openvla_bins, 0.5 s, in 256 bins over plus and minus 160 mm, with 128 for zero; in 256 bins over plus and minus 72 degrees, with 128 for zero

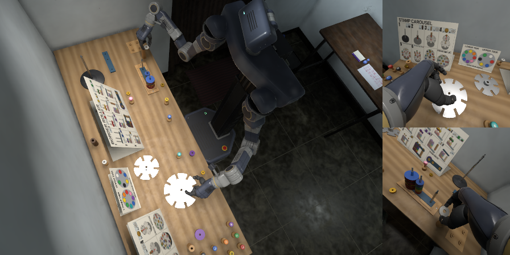R -285 -512 1487, -3 46 88, -75 58 -33, 14, tips 15 26 125, 15 67 125, 6 45 65, -10 42 58, -21 40 53. L -2 287 1174, -61 -3 79, 50 -79 35, 43, tips 15 -7 124, 16 -86 125, 6 -43 74, -10 -40 66, -21 -39 59. Base. Camera 1393, 13 -35 -93

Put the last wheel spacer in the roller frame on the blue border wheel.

148 210 86 133 116 94 0 128 128 128 128 128 128 128 128 128 128 128 128 128 128 128 154 221 129 130 122 93 114 128 128 128 128 128 128 128 128 128 128 128 128 128 128 128 128 128 128
